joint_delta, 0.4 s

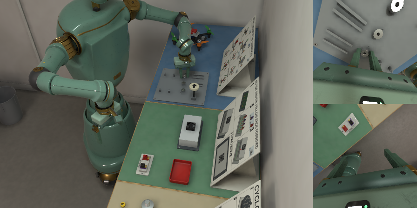R joints 121 57 -106 75 -119 118 157, 539 -435 1066, 0 0 -100, 0 -100 0, 110. L joints 66 49 -66 112 109 -118 54, 450 232 872, 0 0 -100, -68 -73 0, 26. Torso joints 296. Base. Camera 1234 -983 2006, -46 56 -68, 80 60 -4

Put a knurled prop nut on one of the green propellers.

L500500500498501500499490 B500500500
